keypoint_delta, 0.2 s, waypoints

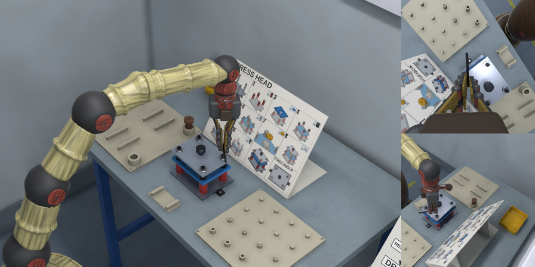R 55 1298 1456, -1 100 -4, -100 -1 -7, 5. Base. Camera 1470, -1 65 76, 100 1 0

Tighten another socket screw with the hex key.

R491488508499500502512500488 B500500500
